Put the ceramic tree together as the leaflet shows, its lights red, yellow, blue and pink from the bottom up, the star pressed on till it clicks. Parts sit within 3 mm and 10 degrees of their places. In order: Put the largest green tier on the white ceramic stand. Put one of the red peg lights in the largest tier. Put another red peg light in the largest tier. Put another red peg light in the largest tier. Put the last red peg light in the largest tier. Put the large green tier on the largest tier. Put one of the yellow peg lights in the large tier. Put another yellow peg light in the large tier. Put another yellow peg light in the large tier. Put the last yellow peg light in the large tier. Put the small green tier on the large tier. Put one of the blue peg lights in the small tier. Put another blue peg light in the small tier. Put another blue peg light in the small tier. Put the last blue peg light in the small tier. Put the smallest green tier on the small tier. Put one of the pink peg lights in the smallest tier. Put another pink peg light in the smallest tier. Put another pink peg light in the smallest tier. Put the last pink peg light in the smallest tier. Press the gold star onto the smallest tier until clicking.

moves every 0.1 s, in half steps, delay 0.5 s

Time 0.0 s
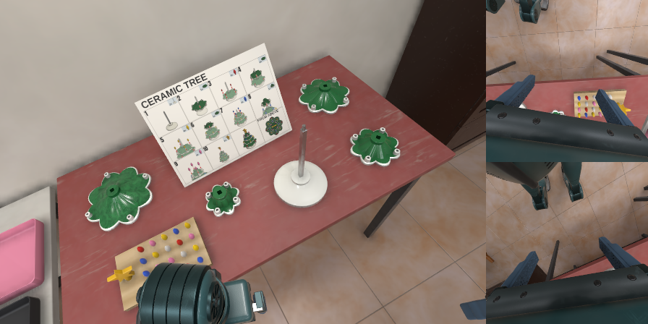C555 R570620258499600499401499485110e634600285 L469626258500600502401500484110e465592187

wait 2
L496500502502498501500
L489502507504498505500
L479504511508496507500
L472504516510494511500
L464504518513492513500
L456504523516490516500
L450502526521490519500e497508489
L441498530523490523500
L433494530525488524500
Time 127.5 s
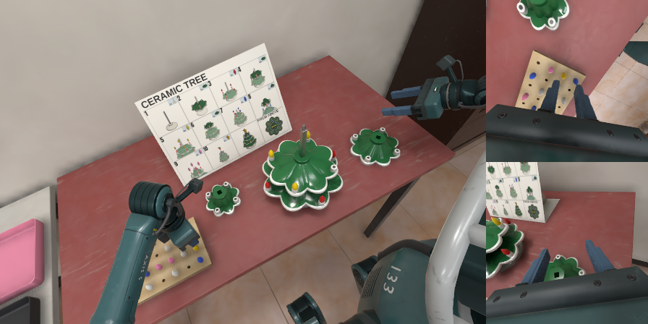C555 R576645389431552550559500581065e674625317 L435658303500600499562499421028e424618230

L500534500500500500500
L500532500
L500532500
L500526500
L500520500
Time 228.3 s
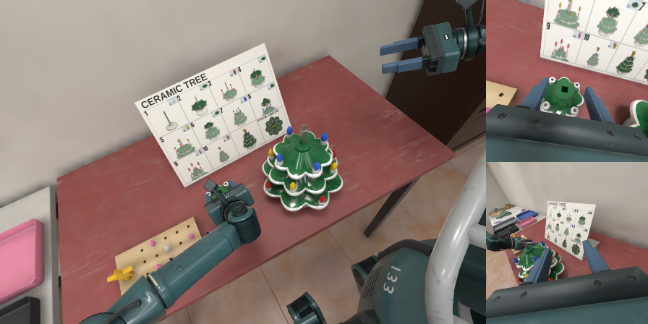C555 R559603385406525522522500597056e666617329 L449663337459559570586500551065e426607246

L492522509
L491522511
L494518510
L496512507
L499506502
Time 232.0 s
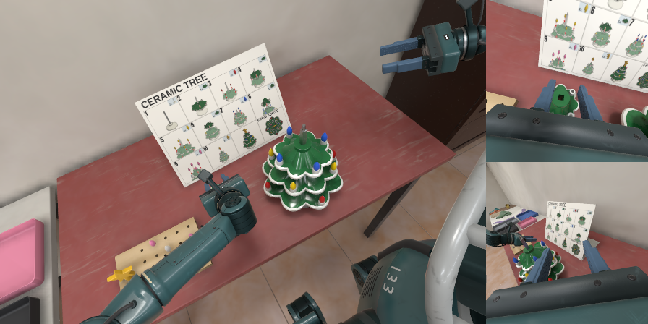C555 R559603385406525522522500597056e666617329 L447655341460559571587499550036e427605245

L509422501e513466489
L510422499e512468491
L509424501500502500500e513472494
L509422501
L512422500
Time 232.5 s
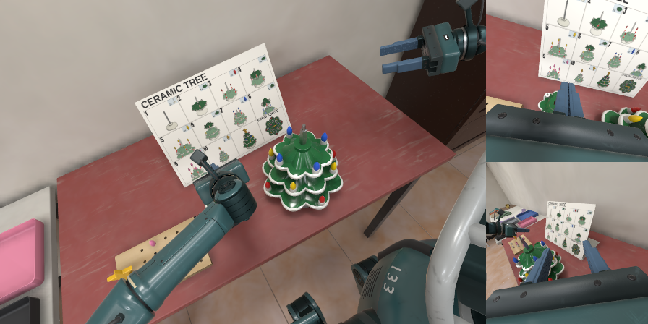C555 R559603385406525522522500597056e666617329 L450636341461559571587499548000e428597242

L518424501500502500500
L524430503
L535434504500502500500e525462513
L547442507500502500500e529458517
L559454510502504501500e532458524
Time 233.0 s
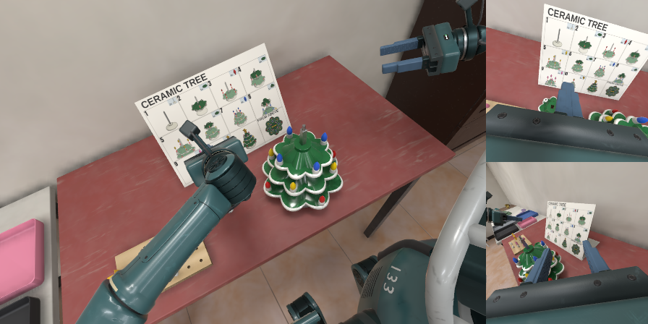C555 R559603385406525522522500597056e666617329 L452616340462559572588499547000e432589240

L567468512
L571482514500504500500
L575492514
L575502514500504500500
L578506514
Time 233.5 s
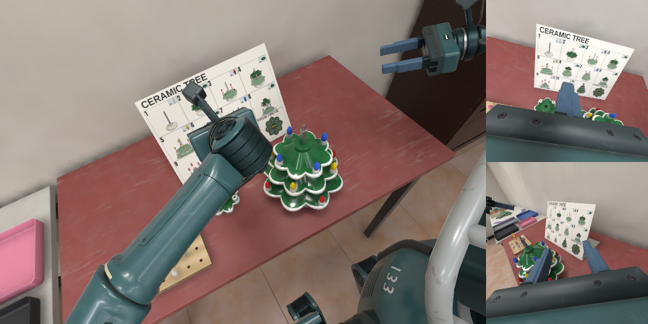C555 R559603385406525522522500597056e666617329 L461599342464559572589499545000e437580242

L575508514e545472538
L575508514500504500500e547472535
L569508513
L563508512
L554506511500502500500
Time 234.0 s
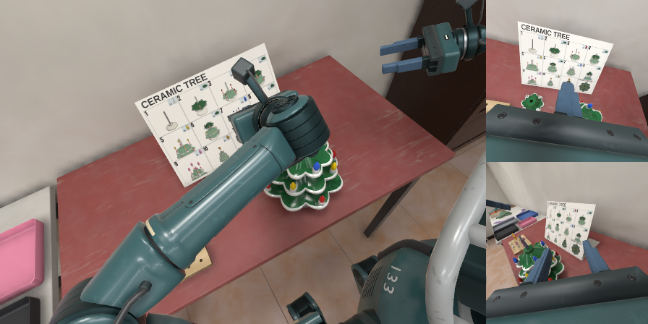C555 R559603385406525522522500597056e666617329 L480596345466558574591500542000e447571252

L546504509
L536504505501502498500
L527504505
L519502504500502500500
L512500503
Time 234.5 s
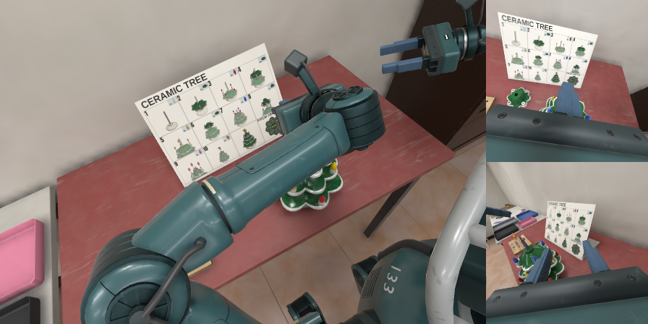C555 R559603385406525522522500597056e666617329 L498598349467558574591500541000e458565261

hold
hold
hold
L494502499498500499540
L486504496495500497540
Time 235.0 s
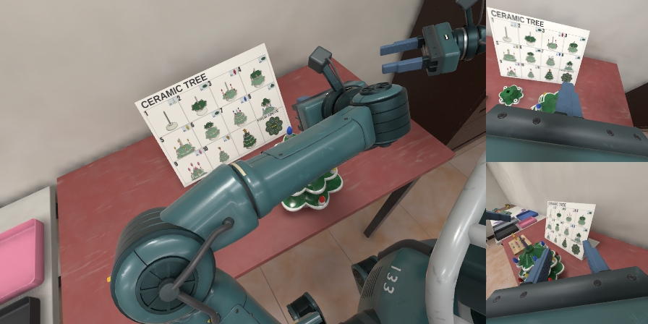C555 R559603385406525522522500597056e666617329 L506598350468558575592499540000e464563266

L472508493490498494540
L459512490483496493540
L444516488477496488540
L432518485470496487536e457522482
L420520483469494486500
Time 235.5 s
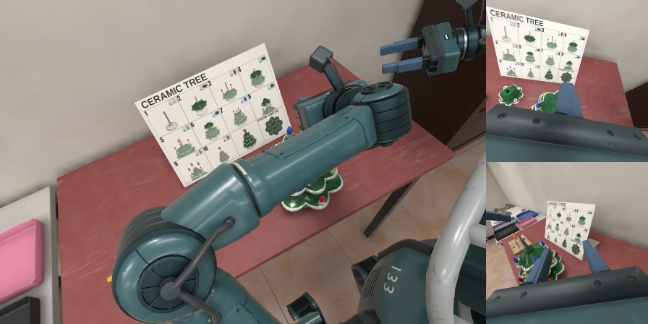C555 R559603385406525522522500597056e666617329 L506599350469559574592499539002e464563266

L416524481467494485500
L415536482465494484500
L417548483466494482500
L422564486468494483500
L425576488470494484500
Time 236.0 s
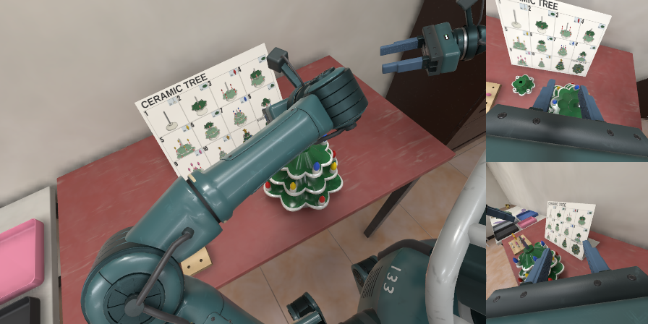C555 R559603385406525522522500597056e666617329 L492603347473575560591499542047e456568263

L429584490470494484500
L435586492471494485500
L437588493473496486500e479540508
L438584496476496486500e483538509
L442580496478496487500
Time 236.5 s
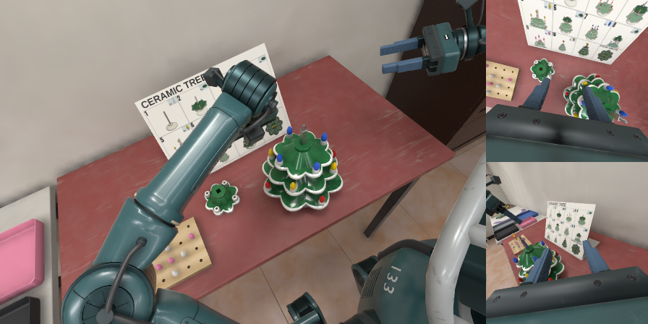C555 R559603385406525522522500597056e666617329 L471615342483593534588499547060e444578261

L449578496479496488500
L464568497486496492500
L478560498490498497500
L489556498494500499500
L496556500
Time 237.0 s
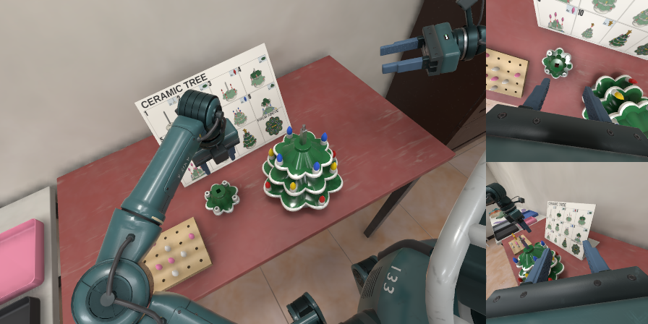C555 R559603385406525522522500597056e666617329 L454638340495599510586499551060e438589263

L497556501
L499552502
L502538501
L502524501
L500512500
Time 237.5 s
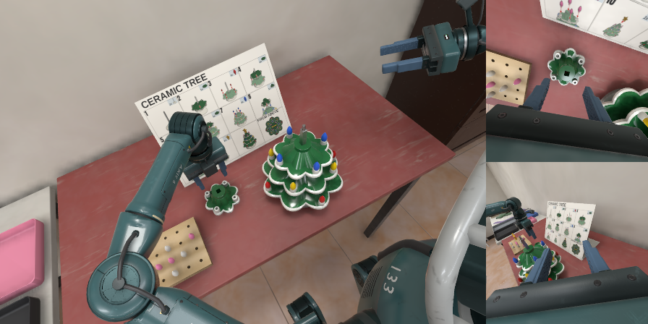C555 R559603385406525522522500597056e666617329 L447655339501600499585500553060e435598266

hold
hold
hold
L500504500
L500510500
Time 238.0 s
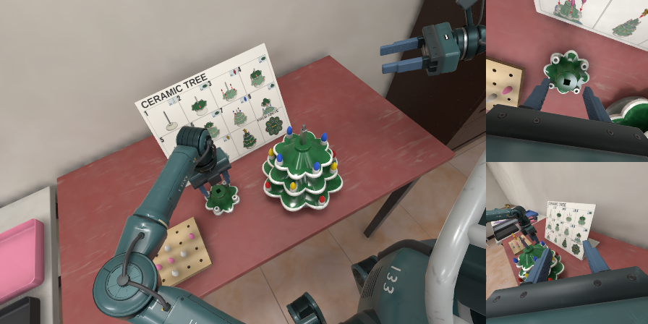C555 R559603385406525522522500597056e666617329 L447665339501600499585500553060e434603267

L501518498
L501520498
L501522498
L500522500
L500518500
L500514500
hold
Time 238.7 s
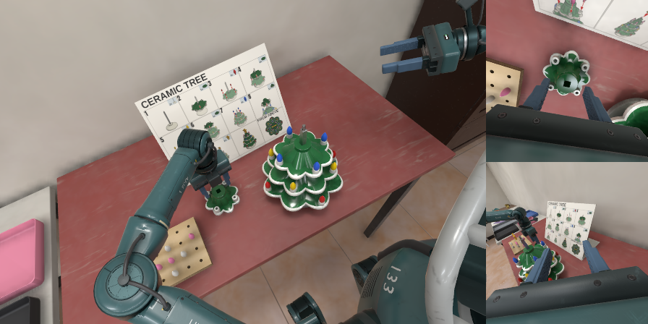C555 R559603385406525522522500597056e666617329 L447667339501600499585500553060e434604267

hold
hold
hold
hold
L498500499500498500460
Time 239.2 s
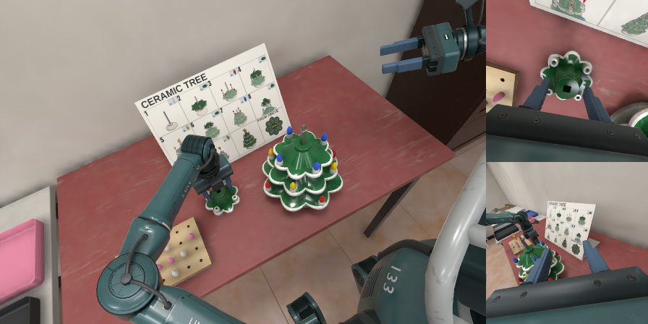C555 R559603385406525522522500597056e666617329 L447672339501600499585500553060e433606267

L498500499500498500460
L500500500500500500460
L500500500500500500460
L500500500500500500460
L500500500500500500490
L500500500500500500490
L500500500500500500490e502494501
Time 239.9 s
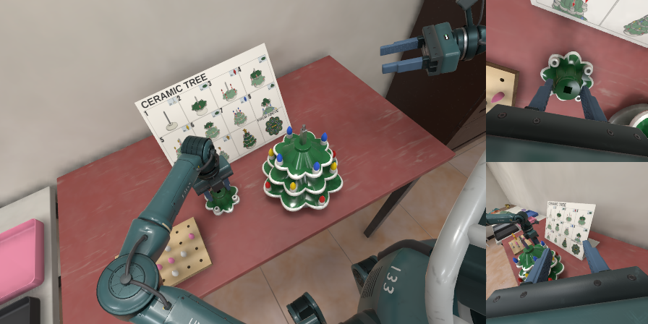C555 R559603385406525522522500597056e666617329 L447673339501600499584500554045e433606267

Le502494501
hold
hold
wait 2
L500498500
L500494500
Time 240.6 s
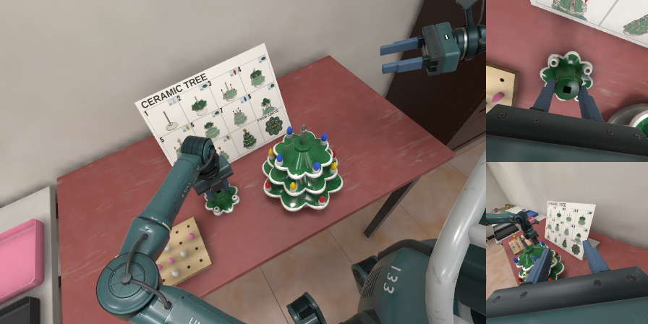C555 R559603385406525522522500597056e666617329 L447673339501600499584500554041e433605267

L500488500
L500482500
L500478500
L500474500
L500476500
L500480500
L500486500
L502490501
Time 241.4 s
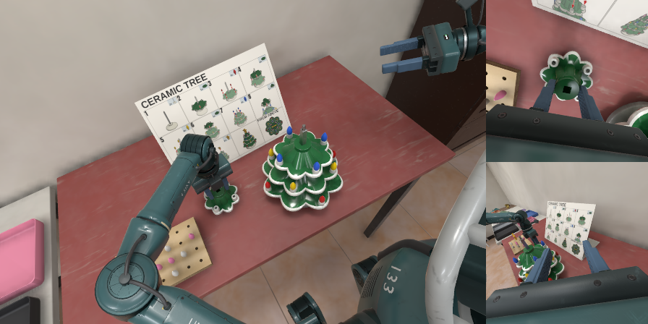C555 R559603385406525522522500597056e666617329 L447670339501600499585500553041e433605267

hold
L500498500
hold
hold
L500496500
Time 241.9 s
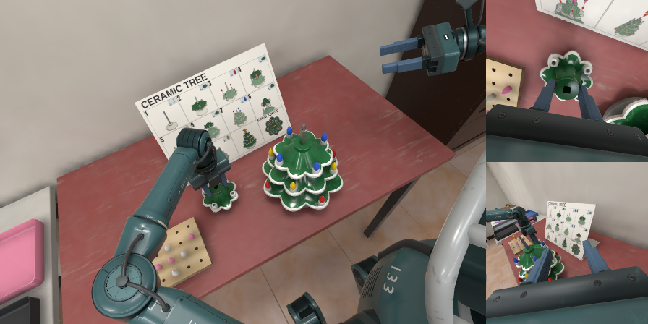C555 R559603385406525522522500597056e666617329 L447666339501600499584500554041e434603266

L502490501
L503480499
L505472499500502500500
L505464499
L507456500
L507444500500502500500
L508438498
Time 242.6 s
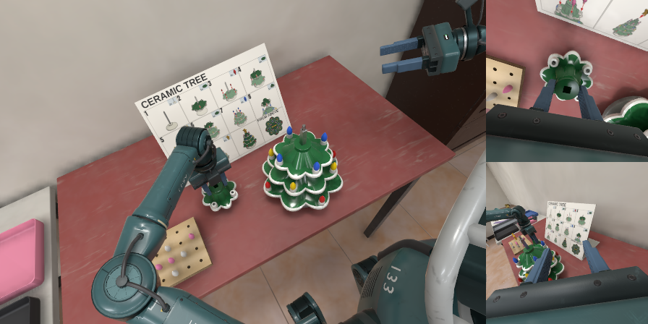C555 R559603385406525522522500597056e666617329 L447664339501600499584500554041e434602266

L507434500500502500500
L507430500e515468502
L508428498500502500500e516466500
L510428499e517468503
L510430499500502500500
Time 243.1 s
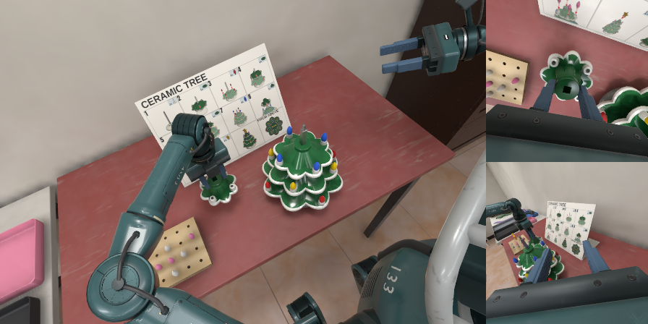C555 R559603385406525522522500597056e666617329 L449653339501600499585500552041e435599266

L510430499
L510428499500502500500
L510430499500502500500
L512430500
L516432500500502500500
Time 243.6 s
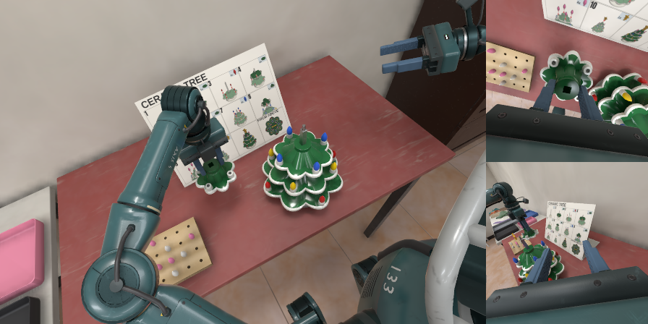C555 R559603385406525522522500597056e666617329 L451635339501600499586500551041e438591266

L524434503500504500500e533464510
L530438504e542456508
L539444505499502502500e542460511
L549452508500504500500e544466512
L558464511500504500500e546468513
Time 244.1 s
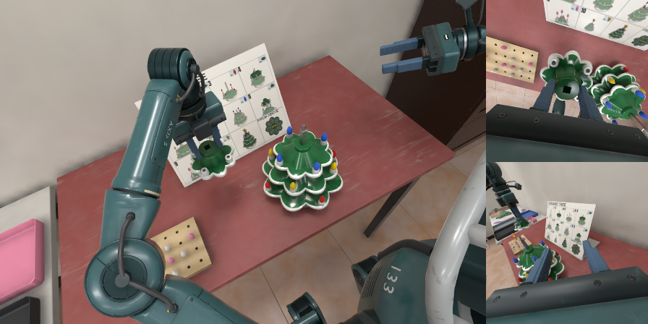C555 R559603385406525522522500597056e666617329 L454616338501600499587500550041e444584268

L563472512502504501500e543474514
L567484512
L569492513500504500500
L569500513
L569504513500504500500
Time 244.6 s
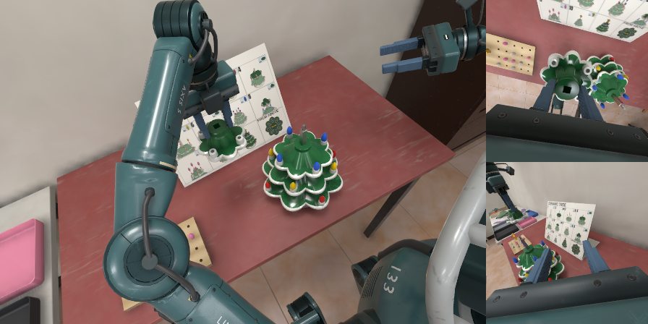C555 R559603385406525522522500597056e666617329 L464602340501600499588500547041e454575271

L570504511
L570504511500504500500
L567502512500504500500
L563502512
L557502510501502498500
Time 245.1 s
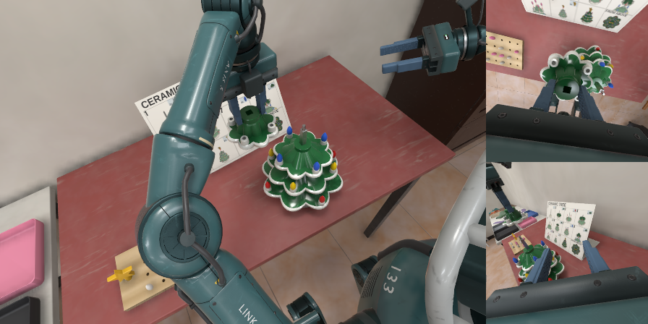C555 R559603385406525522522500597056e666617329 L482599343500600499590500544041e463570276

L547502507501502498500
L536502505500502500500
L530500504500502500500
L520500505
L512500503
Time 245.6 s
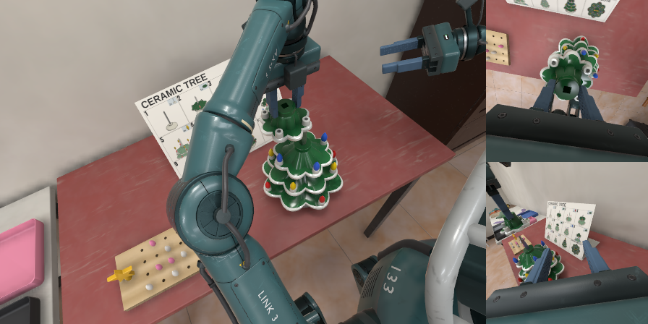C555 R559603385406525522522500597056e666617329 L499600346500600499591500542041e472569281

L506500501
hold
L500498500
hold
hold
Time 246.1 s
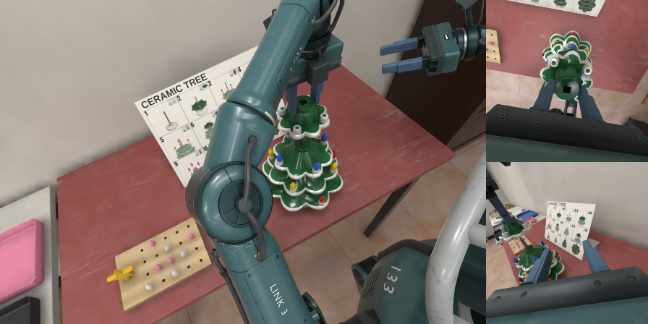C555 R559603385406525522522500597056e666617329 L507601348501600499592500540041e478569284

L501504498500502500500
L502510497
L502514497e496496495
L501516498
L501516498
L498516499
L498516499
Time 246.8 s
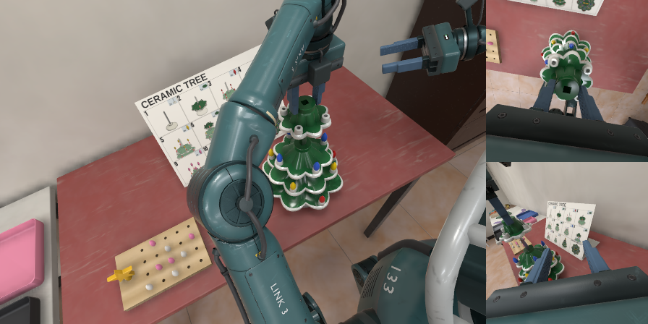C555 R559603385406525522522500597056e666617329 L508602348501600499592500539041e478570284

L500512500
L500506500
hold
L500500500
hold
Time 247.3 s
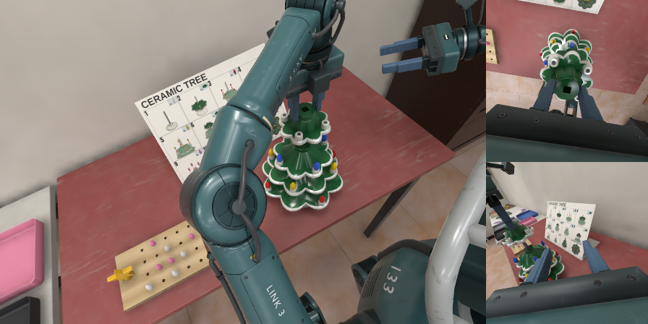C555 R559603385406525522522500597056e666617329 L508606347501600499592500539041e476570284

hold
L500500500
L500502500
L500506500
L500506500
L500506500
L500506500
L500506500
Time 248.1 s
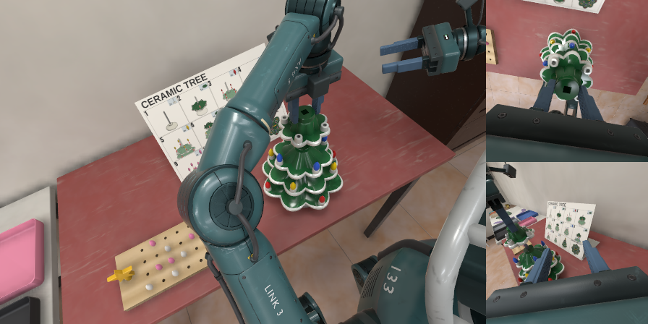C555 R559603385406525522522500597056e666617329 L508608347501600499592500539041e475570284

L501504498
L503502499
hold
hold
L500500500
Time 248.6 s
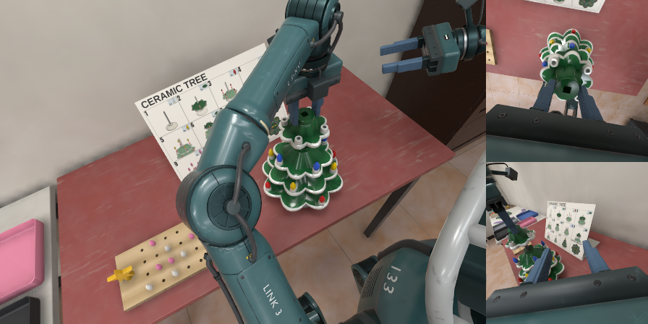C555 R559603385406525522522500597056e666617329 L508610347501600499592500539041e474571284

hold
L500506500
L500514500
L500522500
L500528500
L500530500
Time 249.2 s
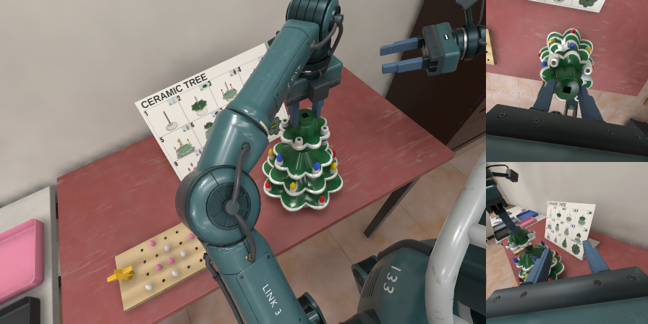C555 R559603385406525522522500597056e666617329 L508610347501600499592500539041e474571284

L500528500
L500522500
L501516498
L500510500
L500508500
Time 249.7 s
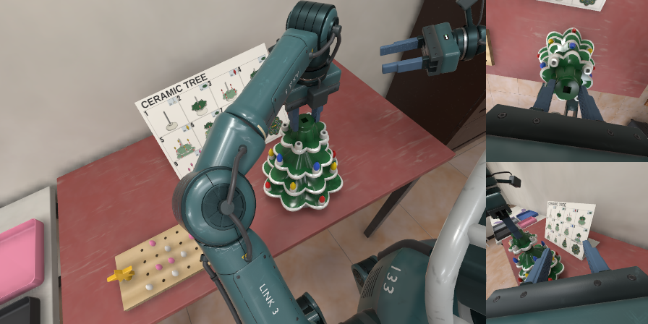C555 R559603385406525522522500597056e666617329 L508615347501600499592500539041e473572284

L500508500
L500506500
L500506500
hold
hold
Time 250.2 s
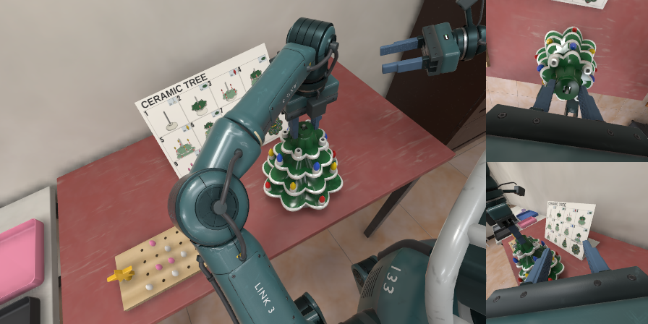C555 R559603385406525522522500597056e666617329 L508620347501600499592500539041e471573284

L500508500500500500514
hold
hold
L500498500
hold
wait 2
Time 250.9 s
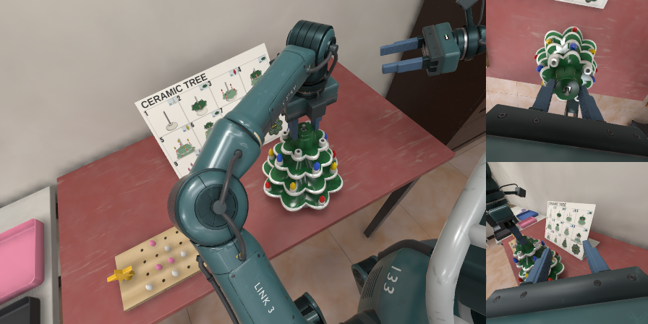C555 R559603385406525522522500597056e666617329 L508622347501600499592500539047e470574285

L500492500
L500484500
L500474500
L500468500
L502464501
L500460500500500500473
L490454494500498500500
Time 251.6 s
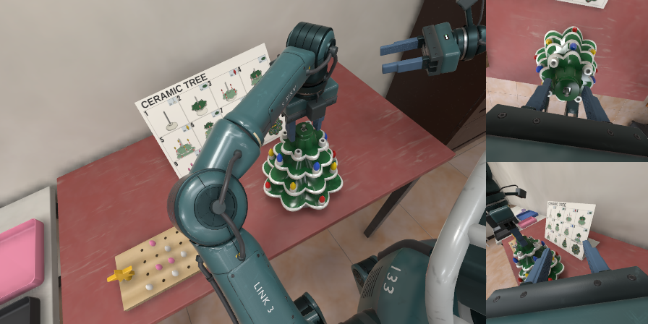C555 R559603385406525522522500597056e666617329 L508622347501600499592500539055e470574285

L476456486500494500500
L451476473500488500500
L429498463500484500500e449492453
L414512456498480499500e436496443
L408514450498478499500
